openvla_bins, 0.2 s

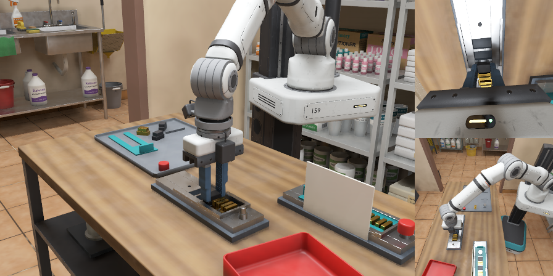R 11 105 866, 0 94 34, 79 -21 58, 26. Base. Camera 1316, 0 -94 -34

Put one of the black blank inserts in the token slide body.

128 130 129 128 128 128 45 128 128 128
